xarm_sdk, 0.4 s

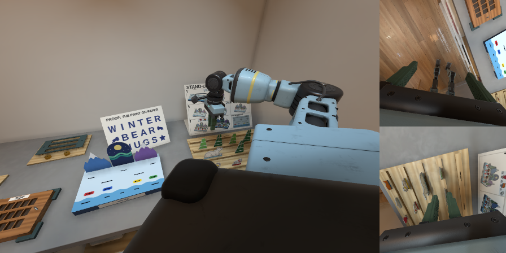R 280 -630 159, 1 1 -100, 66 -75 0, 20. L 493 125 331, 0 0 -100, 0 -100 0, 110. Base. Head -63 34. Camera 119 -79 536, 37 -74 -56, -89 -45 0
right.set_servo_cartesian([280.1, -629.8, 158.7, 180.0, -0.8, 41.0])
right.set_gripper_position(152)
left.set_servo_cartesian([493.4, 124.5, 330.8, 179.9, -0.1, 0.0])
left.set_gripper_position(850)
base.move(0.0, 0.0, 0.0)
head.move(-63.4, 34.0)

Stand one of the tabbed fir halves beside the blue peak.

right.set_servo_cartesian([244.1, -662.4, 128.4, 180.0, -0.8, 40.5])
left.set_servo_cartesian([493.6, 124.6, 330.8, 179.9, -0.1, 0.0])
